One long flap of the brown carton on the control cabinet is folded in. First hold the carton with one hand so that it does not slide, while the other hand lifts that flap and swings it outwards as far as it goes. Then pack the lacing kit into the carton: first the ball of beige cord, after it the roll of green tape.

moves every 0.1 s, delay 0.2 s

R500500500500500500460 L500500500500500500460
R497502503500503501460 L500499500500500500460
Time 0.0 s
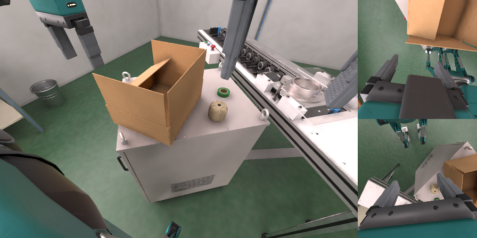C548 R528527286500600500413500549094e592485252 L441546342500600500587500451094e389504291

R493505507499507503460 L500498500500500500460
R489508510498511504460 L501498501500501500460
R486511513498514505464 L501497501500501500460
R484512515498516506500 L501496501500501500460
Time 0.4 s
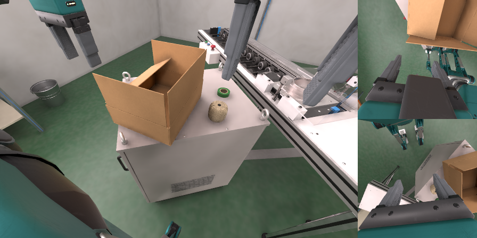C548 R524530289495600498420497560063e590486254 L441545342500600500587500451065e389504292

R484512516499517507500 L501496501500501500460
R484511516499517507500 L501495501500501500460
R484512516498517506500 L501495501500501500468
R483512517498517506500 L501494501
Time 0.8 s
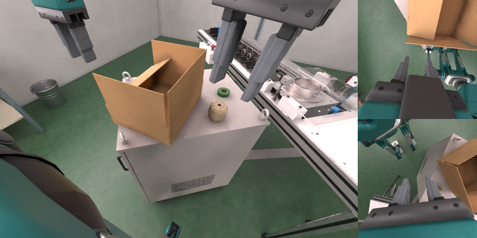C548 R517535296485599498438492578040e587488258 L442543342500600500586500449029e390503292

R484512517498517507500e493503506 L501494502500501500500
R484511516499517507500 L501494502
R484511516499517506500 L502493501500501500500
R484512516498517506500 L501492501500502500500
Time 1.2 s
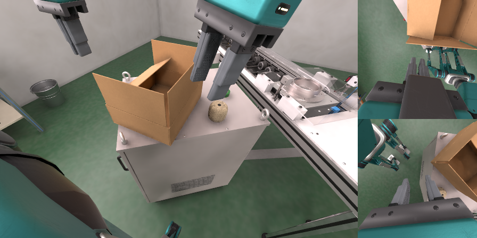C548 R510540303476597500459490591040e584490261 L442541343500600500586500448010e391500292

R484512517498516507500 L501493502
R484511517499516507500 L502493502500501500500
R484512517498517506500 L502493502500501500500
R484511517498517506500 L501494501500501500500
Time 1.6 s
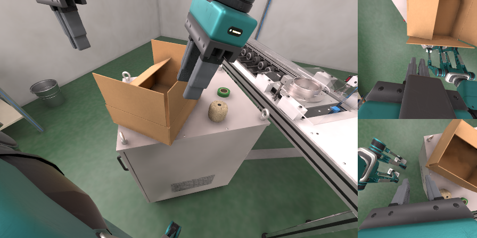C548 R502546311466594505488490599040e581493265 L443537344500600500584500446010e392498292

R484511517499517507500 L501495501500502500500
R484511517499517507500 L501495501
R485512517498517506500 L501495501
R484512517498517506500 L501496501
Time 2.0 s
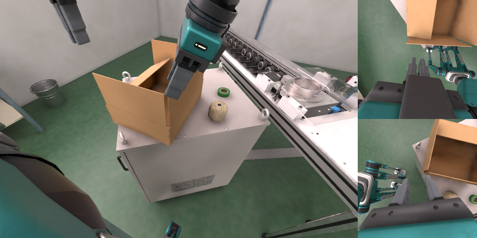C548 R496550318460591511512493599040e577495268 L443535344500600500583500445010e393496293

R485511517499516506500 L501496501500501500500
R487509515499514506500 L501496501
R489508513499512505500 L500497501
R493505508499508503500
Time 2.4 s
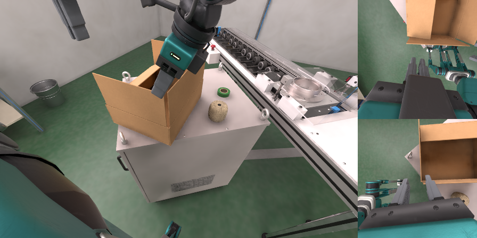C548 R489555325456588519536498593040e572497271 L444533344500600500583500444010e394494293

R497502503
hold
hold
L500500500
hold
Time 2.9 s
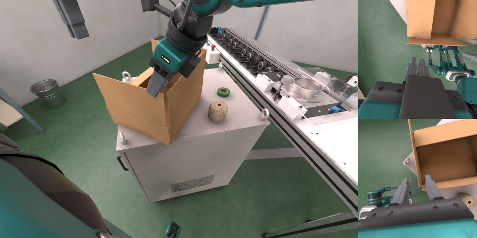C548 R487556328455587521543500590040e570497272 L444533345500600500583500444010e394494293

L499500500500500499500
L497501501500500498500
L495502502500499497500
L494503503500499496500e494507497
L493504504500499495500e493508496
L492505504499498494500e492512497
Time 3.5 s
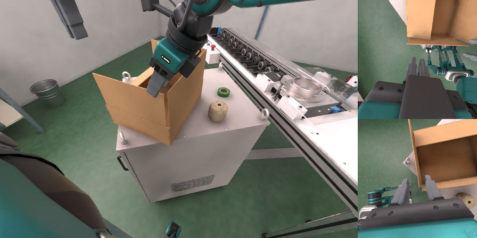C548 R487556328455587521543500591040e570497272 L442533345503600500583497445010e392497292

L491507505499498493500e492515498
L491509506499499492500e491518498
L493510506499500491500e491520499
L495511507499500491500e492522500
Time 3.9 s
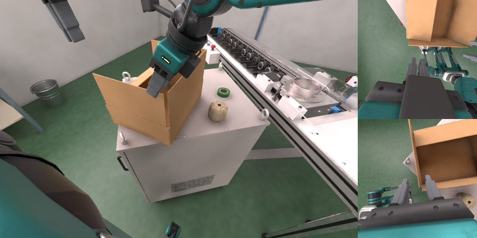C548 R487557328455587521543500591040e570497272 L438537348515599499583486447010e389504291

L497513508499501490500e494524503
L500515509499502490500e496525506
L504516510499503490500e498527509
L508516510499504490500e501525512
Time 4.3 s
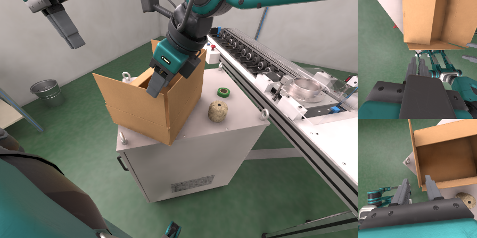C548 R487557328455587521543500591040e570497272 L437541351529596497580474446010e386515292

L513515511499505490500e503524513
L518514512500507491500e505522516
L522513513501508492500e510520519
L526510513501509493500e512518521
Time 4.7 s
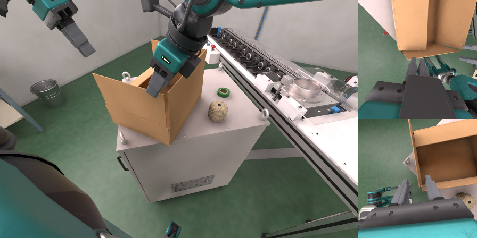C548 R487556328455587521543500591040e570497272 L441548355543590493571462441010e387526298

Re500499500 L529508513501510494500e515514523
L531504513502510495500e516508523
Re500500499 L535501513504511496500e520504525
L536501510503511499500e521499525
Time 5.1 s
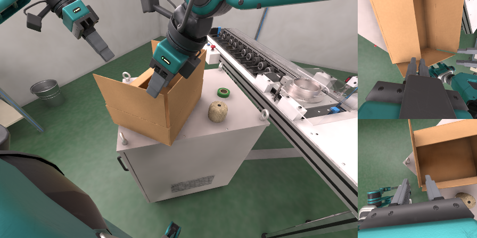C548 R487557328455587521543500590040e570497272 L452553361551585488558456431010e394532308

Re500499499 L534501508502509503500e523494524
Re500499499 L533501507501508505500e524490522
L531500505501506507500e526486520
L527499505501504510500e526483519
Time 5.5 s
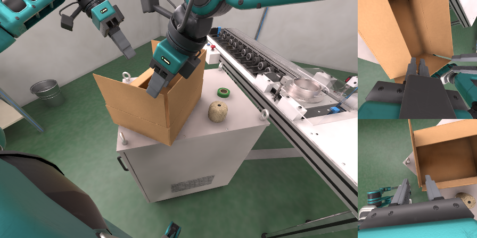C548 R487557328455587521543500590040e570497271 L468553366548586483546459421010e404530319

L523497505502503511500e526479516
L520497505503502512500e524478512
L515494506504500512500e522478509
L512491506505500511500e520475506
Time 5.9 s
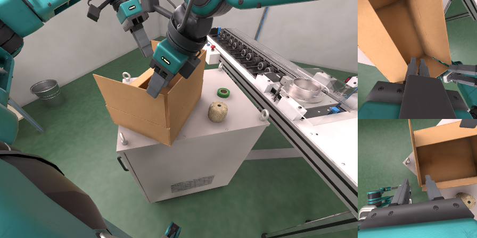C548 R487557328455587521543500591040e570497271 L480552368533593482547468418010e416521326

L508490506505499511500e519476504
L505489506505498510500e517480503
L503489507506498509500e514480500
L501489506506498508500e512481499
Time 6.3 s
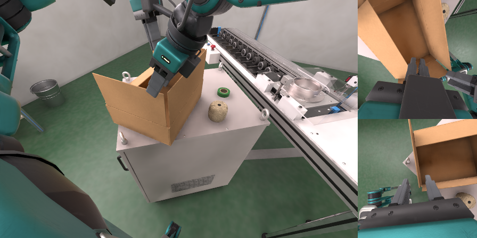C548 R487557328455587521543500590040e570497271 L485547371514598490552484416010e424511328

L499489505505498507500e510483498
L499491504504499506500e508486498
L499493504503499505500e507490499
L499495503502499503500e505493499
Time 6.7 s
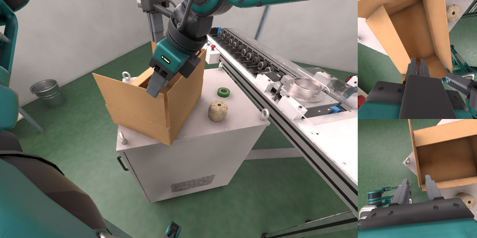C548 R487556328455587521543500591040e570497271 L485543373503600498556496417010e429503327

L499498501501499501500
L500499500
hold
hold
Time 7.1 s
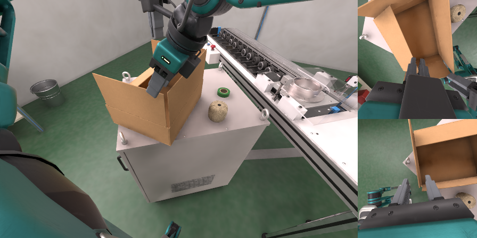C548 R487557328455587521543500591040e570497271 L485541374500600500557500418010e430501327

R499504501 L500512500
R497509502 L500525500
R495514504500501500500 L500536501500500501500
R494517504 L500542501
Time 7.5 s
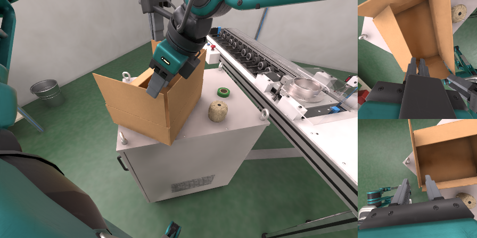C548 R486559328455587521543500590040e569497272 L485549374500600500557500418010e429504327

R494516504 L500545500e495514503
R495514503 L499545500e495513502
R495512502 L500544500e497515503
R496510502 L500542501e499516504
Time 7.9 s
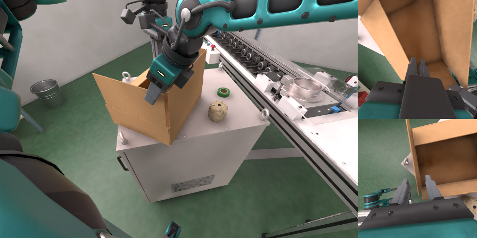C548 R484565330455587521543500590040e566501274 L485566374499600500557500418010e427510329

R496508502 L500537501e500513503
R497507502 L500529500e500509502
R498505501 L500515500
L500504500
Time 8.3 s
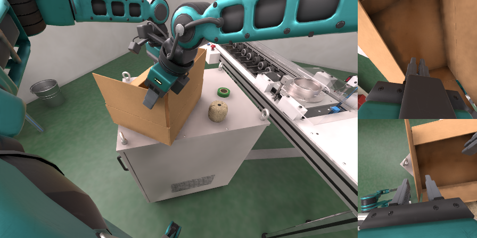C548 R482570331455587521543500590040e564503276 L485584374499600500557500418010e427516331

hold
hold
R500499500501500501460
hold
R501500500500500500500
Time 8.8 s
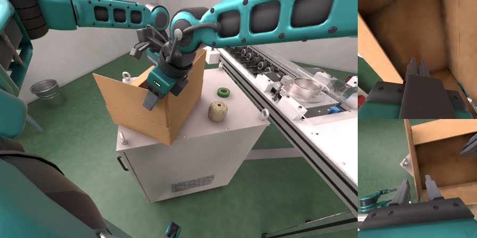C548 R482570331455586522543500590040e564503276 L485584375500600500557500418010e427517331

hold
hold
hold
hold
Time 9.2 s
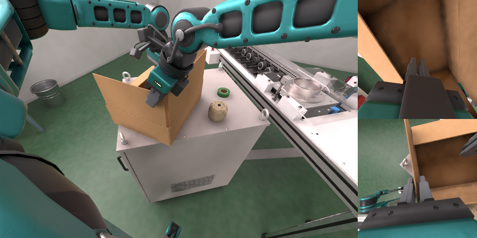C548 R482570331454586522543500590008e564503276 L485584375500600500557500418010e427517331

hold
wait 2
L492496504
L483491508
L479483510
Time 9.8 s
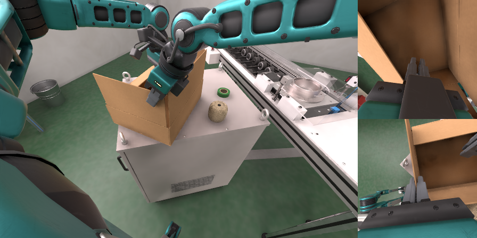C548 R482570331454586522543500590007e564504276 L484584375499600500557500418010e426517330

R500500500 L478476510
L475477512500500500500
L473480513
L471484514
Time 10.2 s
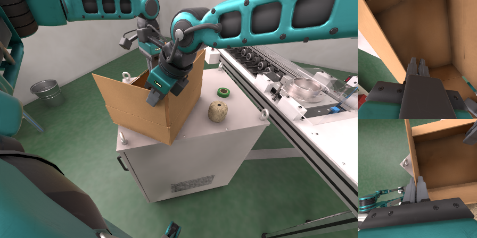C548 R482570331454586522542499591007e564504276 L475575379500600500557500418010e421515328

L469488515e492497495
L468494516e493497495
L467499517
L467506517
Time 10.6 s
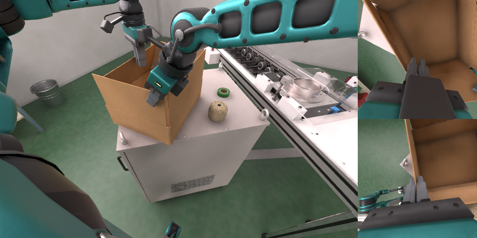C548 R482570331454586522542499591007e564504276 L463567385500600500557500418010e418514326

L468512517
L470519516
L472523514
L478519510
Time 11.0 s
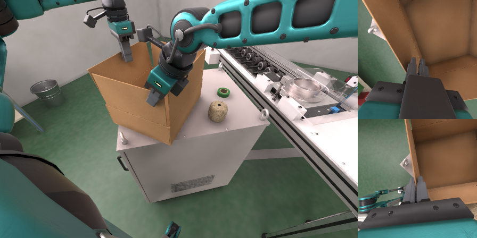C548 R482570331454586522543500590007e564503276 L447571392500600500557500418010e416517326

L484517507
L489516506
L492514505
L496508502
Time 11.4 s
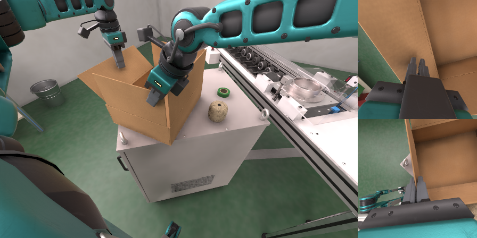C548 R482570331454586522543500590007e564503276 L439579396500600500557500418010e416520326

L498503501
hold
hold
R500500501500501500536 L500500500500500500540
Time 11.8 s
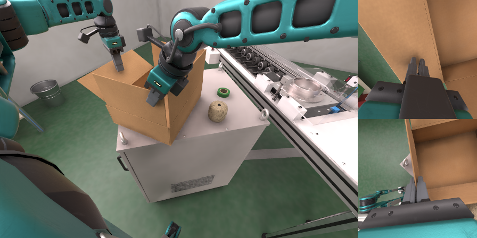C548 R482570331455586522543500590007e564503276 L438580397500600500556500417009e416521327

L502497499500500500540
L503494499500500500540
L505491498500500500540
R500500499 L505492498500500500540
L506491497500499500540
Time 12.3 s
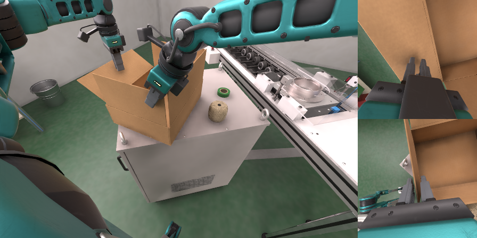C548 R482570331455586522544500590034e564503276 L440578396500600500557500418029e416520326

L513479494501497500540e499488497
L521465491502494500540
L527459489503490499538
R500498501 L530462487503489498500
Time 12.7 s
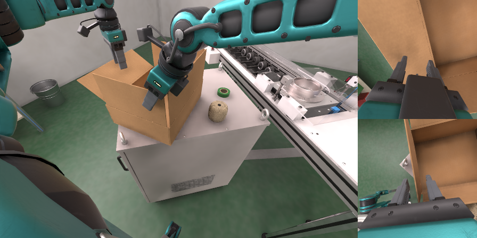C548 R482570331455586522544500590043e564503276 L445568393500600502561501420065e416515325

R500490504 L535471485503489498500
R501479505 L540480483503489499500e506488500
R503466502 L543488482503487499500e509489502
R507460494 L545493481503485498500e510490502
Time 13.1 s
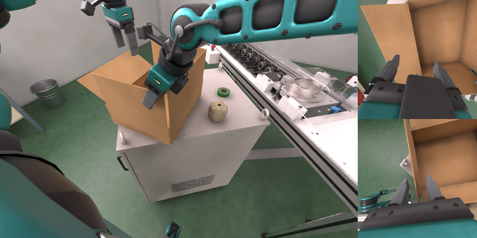C548 R482566332455586522543500590043e564502275 L459556388502600507572503431094e417510324

R520469484 L546497481503486498500e513491503
R534482475 L547499480503487498500e517491505
R544490476 L548500480503487498500e519491505
R548495479 L547500480503488498500e523490506
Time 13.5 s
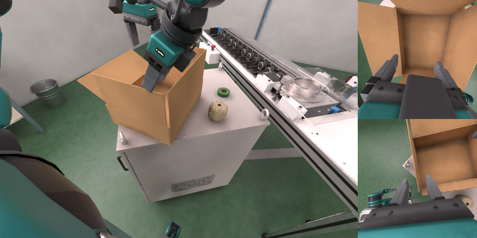C548 R491551325455586523544499590043e574493268 L481553378502599513586505450094e423506326

R550498482 L546500480503488498500e526490506
R551499484 L547500480503488498500e529490505
R550499484 L547500480503488498500e533490504
R550499484 L546501480504487498500e536489502
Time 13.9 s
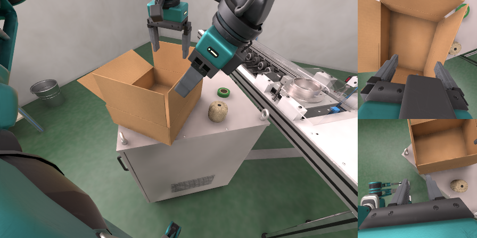C548 R510550318455586523544499590043e593493257 L500553370501598518594505465094e435501328

R551499484 L544503481504486498500
R551499484 L543507482504485498500
R550498485e527510466 L542514482504486498500
R550498485e524510465 L539522483503488498500
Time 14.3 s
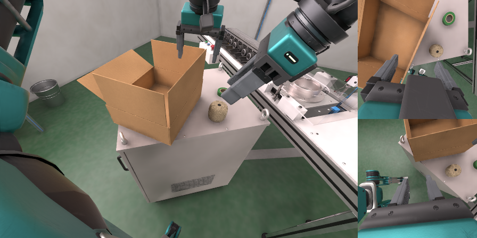C548 R536549310454586523544499590043e609497242 L522555361499597524599504489094e452498329

R550498484e521512466 L533532486503489498500
R550499484e518513467 L527540489503489498500
R549499485 L520545493503490498500
R547498486 L514548498503491499500
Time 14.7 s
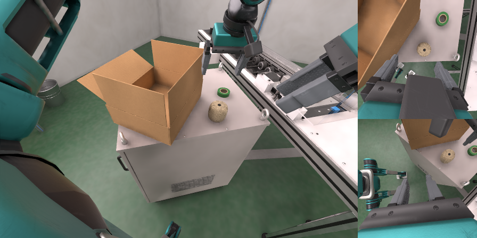C548 R558548303454586523544499590043e619502227 L538568354496596528600502507094e468501329

R539498488 L508548504502495499500e517522503
R529499491 L503546508e511523504
R515500496 L500537509e506519503
L499527508
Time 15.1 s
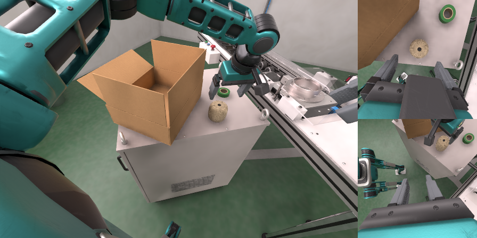C548 R575547298454586523544499590043e623508216 L542589355495595531599501516094e476511331

L499513504
L499504501
hold
R500500500
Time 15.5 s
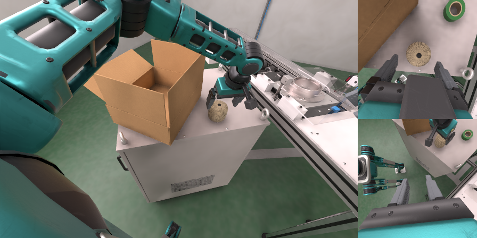C548 R577547297455586522544500590043e624508215 L541596357495595531599500515094e477515331

L500501501
L500506503
L499514506
L499521508499499500500
L499524508
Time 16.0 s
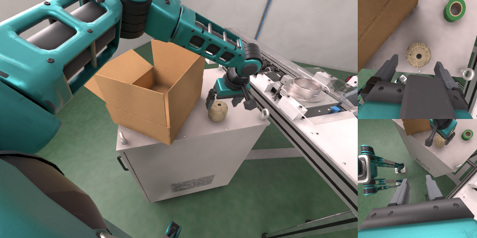C548 R577547297455586522544500590043e624508215 L541598359495595531599500515094e477517332

L499522507
L499517505
L499514504
L499512503e504504499
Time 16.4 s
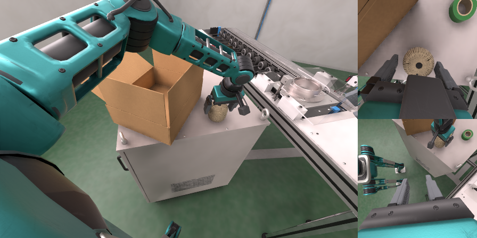C548 R577547297455586522544500590043e624508215 L541608362495595530599500516094e479524332

L500507503e503502499
hold
hold
hold
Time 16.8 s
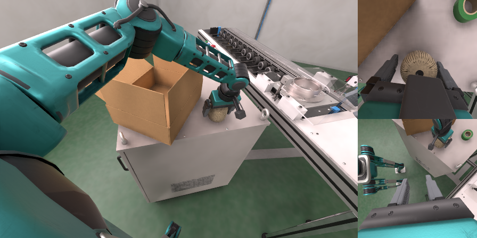C548 R577547297455586522544500590043e624508215 L541613363495595530599500516094e480526332

L500499500500500500468
hold
hold
hold
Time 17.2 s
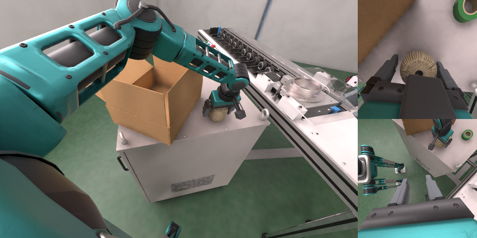C548 R577547297455586522544500590043e624508215 L541612363495595530599500516087e480526332

hold
hold
hold
hold
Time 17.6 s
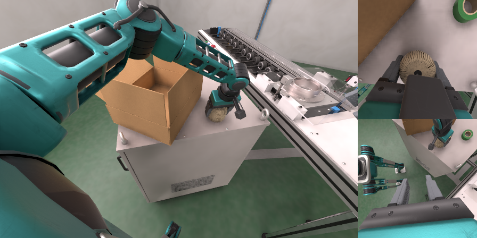C548 R577547297455586522544500590043e624508215 L541612363495595530599500516072e480526332

L498490497
L497478494
L496465492
L494456489e485471500
L494451489e484468498
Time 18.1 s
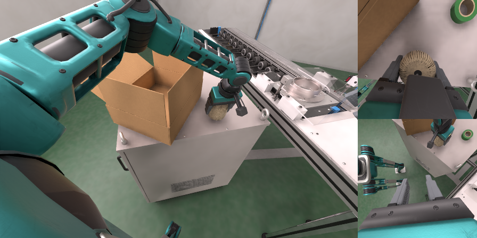C548 R577547297455586522544500590043e624508215 L539603361495595530599500516072e476520332

L494450491e486469496
L495449493e488472495
L496449495e489475494
L497449498e491477493
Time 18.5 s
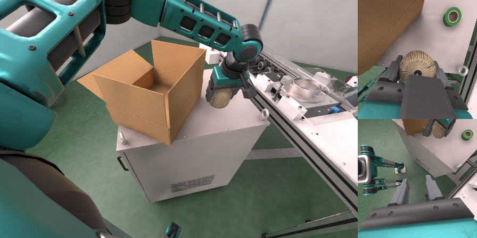C548 R577547297455586522544500590043e624508215 L537579356495595530599500516072e470507331

L497449500e492478492
L494449504e490479492
L489452508500501500500e487482493
L479462515500502500500
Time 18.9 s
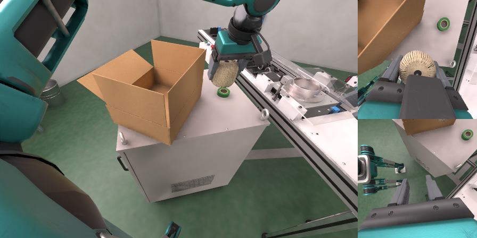C548 R577547297455586522544500590043e624508215 L535559357495595530599500516072e465497328

L469472522500504500500
L463485526500505500500
L460497528500506500500e465504502
L460504529501506500500
